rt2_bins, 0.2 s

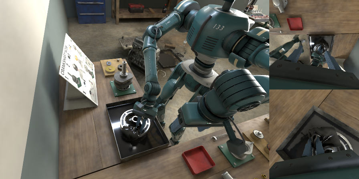R 560 169 72, 42 34 -84, 64 -77 1, 12. L 535 347 334, -8 -19 -98, 91 -42 0, 76. Base. Camera 819 443 699, -42 -58 -70, -86 49 11

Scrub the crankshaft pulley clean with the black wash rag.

0 94 119 127 128 128 128 237 128 128 128 128 128 128 80 128 128 128
